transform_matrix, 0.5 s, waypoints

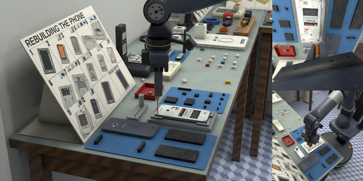R 557 59 92, 0 0 -100, -32 95 0, 14. Base. Camera 254 1055 537, 32 -86 -39, -94 -34 -2
matrix: -0.947 -0.322 0.003 0.557 -0.322 0.947 0.001 0.059 -0.003 0.000 -1.000 0.092; gripper: 0.014
base: 0.000 0.000 0.000

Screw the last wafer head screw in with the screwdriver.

matrix: -0.411 -0.912 0.001 0.559 -0.912 0.411 0.000 0.058 -0.001 0.000 -1.000 0.096; gripper: 0.000
